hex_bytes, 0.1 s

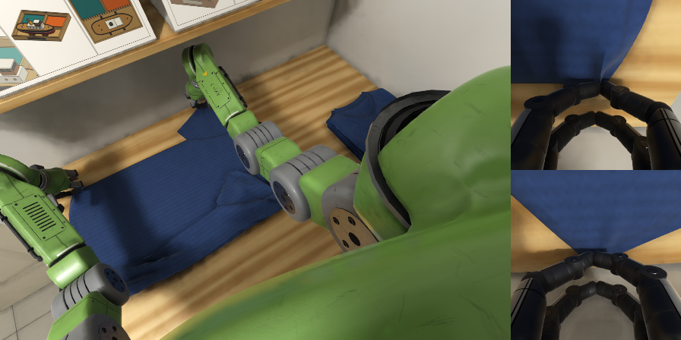R -196 675 638, -19 93 32, -86 0 -51, 0, tips 18 -6 144, 18 3 142, -18 5 143, -18 -5 143. L -558 678 296, -19 93 33, -86 0 -51, 0, tips 18 9 145, 18 -3 142, -18 -5 143, -18 5 142. Base. Camera 1509, 0 89 46, 100 0 0

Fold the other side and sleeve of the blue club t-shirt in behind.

7FF8037E2800800800FFF8008008008008008008008008008008008007FA8047DD800800800FFF800800800800800800800800800800800800800800800
